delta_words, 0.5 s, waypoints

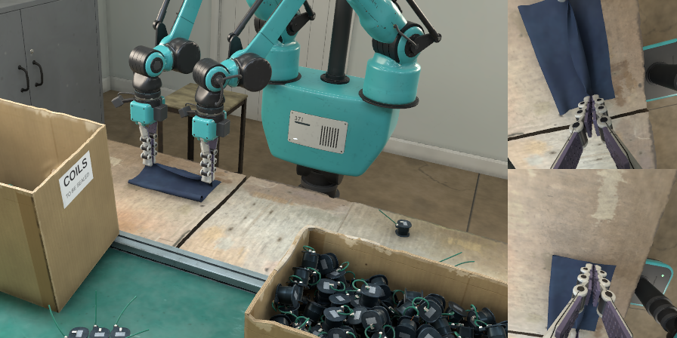R -227 682 1362, 0 100 0, 43 0 90, 2. L -70 681 1289, 0 100 0, 43 0 91, 1. Camera 1480, 3 45 89, 100 -6 0

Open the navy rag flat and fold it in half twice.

R right 6 down 2 away 13 close 2 L right 3 down 3 away 6 tipaway 0 close 1
